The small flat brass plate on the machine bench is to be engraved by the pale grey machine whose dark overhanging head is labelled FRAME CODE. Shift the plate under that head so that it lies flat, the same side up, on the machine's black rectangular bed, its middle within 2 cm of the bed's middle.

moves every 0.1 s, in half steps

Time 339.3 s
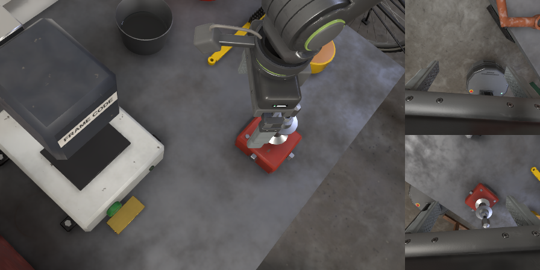C567 R536629318500600500493500600110e596538343 L475650131500600500493500600110e546615128

R507494501500500500478 L504498498
R502502494499504504500
R493516482500508510500
R484530472501514518500
R475540463502518524500
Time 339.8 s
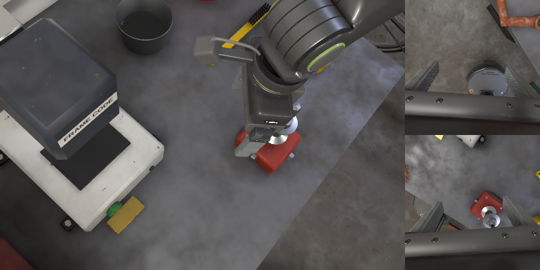C567 R533634314490600500501500600092e601558346 L475650131500600500493500600110e546615128

R469546456502520527500
R462550451502522527500
R459552451504524528500 L501500496
R461552452505524529500
R461552455506524528500
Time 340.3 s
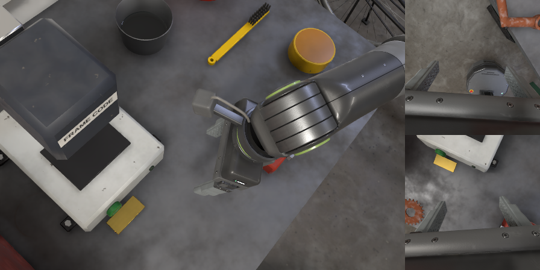C567 R522649301465594508523501597088e605605333 L475650131500600500493500600110e546615128

R461552455509522527500
R460554457509522527500
R461554459510524526500
R458554463512524527500
R456556466515524527500
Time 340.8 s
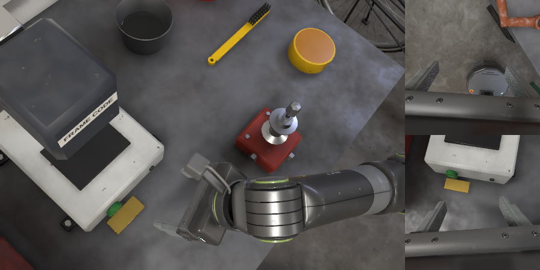C567 R510664290447581525544501590088e607639295 L475650131500600500493500600110e546615128

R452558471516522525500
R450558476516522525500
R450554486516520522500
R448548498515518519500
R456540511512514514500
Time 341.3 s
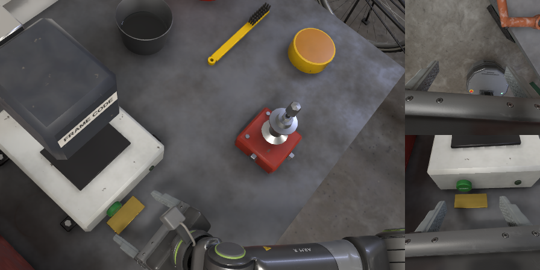C567 R495679285440565547561500579088e603647266 L475650130500600500493500600110e546615128

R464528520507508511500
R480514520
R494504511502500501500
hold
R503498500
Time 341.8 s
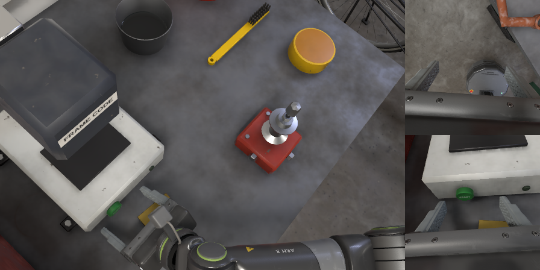C567 R491681288439562550563500577088e598646267 L475650131500600500493500600110e546615128

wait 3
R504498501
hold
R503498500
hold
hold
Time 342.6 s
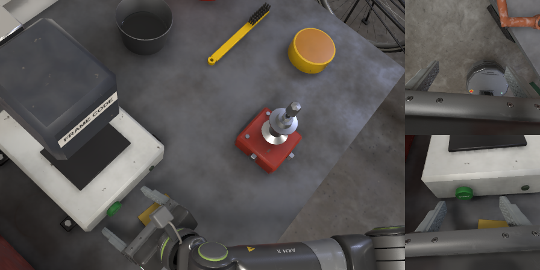C567 R491681288439562550563500578088e598646267 L475650131500600500493500600110e546615128

R521488493500502500500
R541478489500504500500
R559486495500506500500
R562498508502508501500
R548514517500506500500
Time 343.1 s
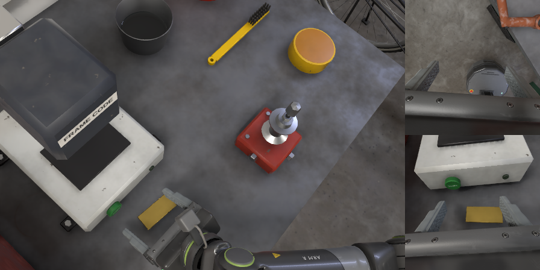C567 R502679288441561553567500575088e608647264 L475650131500600500493500600110e546615128

R525522520500504500500
R510516513
R504504505
hold
hold
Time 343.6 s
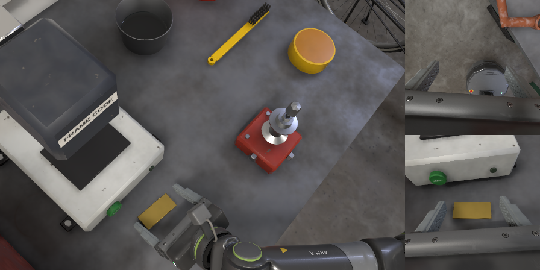C567 R505682291442561554568500573088e611647265 L475650131500600500493500600110e546614128

hold
hold
R497508500500508500500
R493514502500514500500
R494512501500510500500
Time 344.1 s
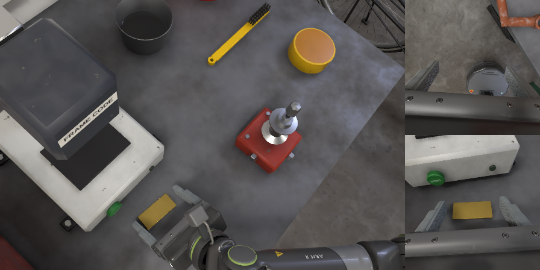C567 R505684291445561557572500570088e608647264 L475650131500600500493500600110e546615128

R500510500
R503508500
R503506500
hold
hold
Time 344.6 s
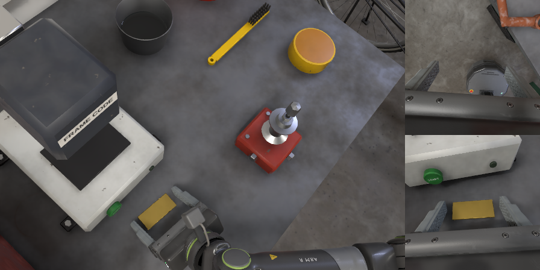C567 R504686291446561558573500569088e607647264 L475650131500600500493500600110e546615128

hold
R503502500500500500476
hold
hold
R503502500498500499500
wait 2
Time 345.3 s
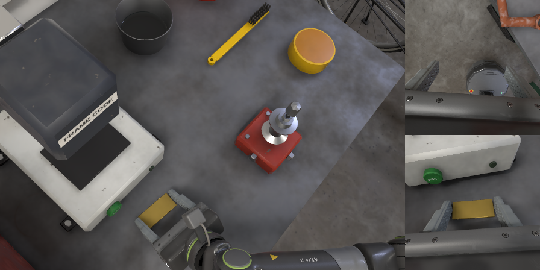C567 R505686291446561558573500569070e608647264 L475650131500600500493500600110e546615128

hold
hold
R500502500500500500494
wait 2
R500480500498498499500
R500454500
R496428505500498500500
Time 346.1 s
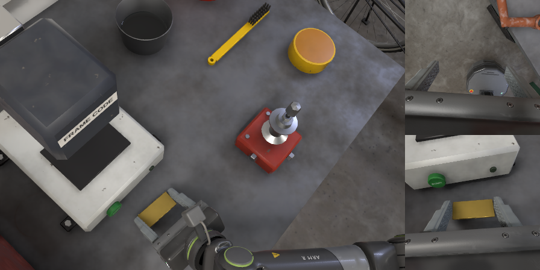C567 R504681291446562557572500569070e608647264 L475650131500600500493500600110e546614128

R490416510502496501500
R473416519500492500500
R455428529500492500500
R445454536500492500500
R441478538500492500500
